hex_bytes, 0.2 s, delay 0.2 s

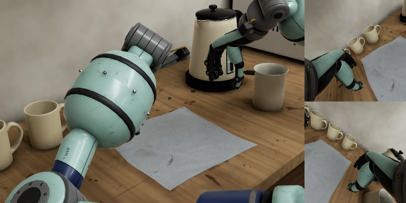R 157 384 876, 1 100 0, -65 0 76, 56, tips 15 11 124, 21 82 125, 4 83 125, -12 83 122. L -73 407 726, -1 100 0, 65 1 -76, 56, tips 15 -11 124, 21 -82 125, 4 -82 125, -12 -83 122. Camera 514, -2 45 89, 100 4 0

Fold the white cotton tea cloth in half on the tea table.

87683C8F57EB81681F7588007AC80180081A8018007F580080080580086B80B89A7FC7FB81F75B80085F8018007E68018007FF8008007F9800
